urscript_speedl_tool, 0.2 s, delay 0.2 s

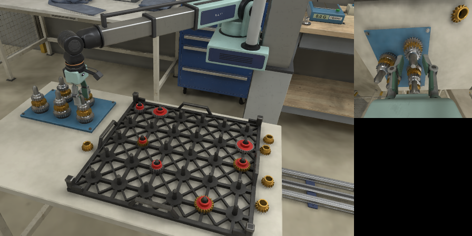R -350 622 936, 0 100 0, -28 0 -96, 46. Base. Camera 736, 2 60 80, 100 -4 0

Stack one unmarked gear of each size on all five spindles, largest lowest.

speedl(in_tool([0.072, 0.116, -0.062, 0.00, 0.00, 0.00]), a=5)
rq_move(134)
set_base([0.000, 0.000, 0.00])
